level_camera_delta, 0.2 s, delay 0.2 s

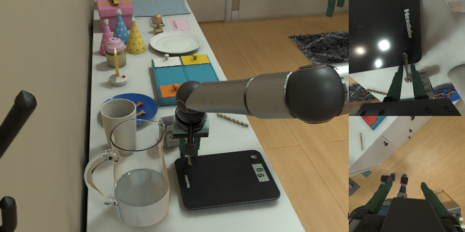R 444 406 1089, 0 100 0, 59 0 81, 80. L 27 660 772, -1 94 34, -100 0 -5, 20. Camera 679, -1 58 82, 100 1 0

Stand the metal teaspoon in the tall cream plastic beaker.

L500500500500500500493
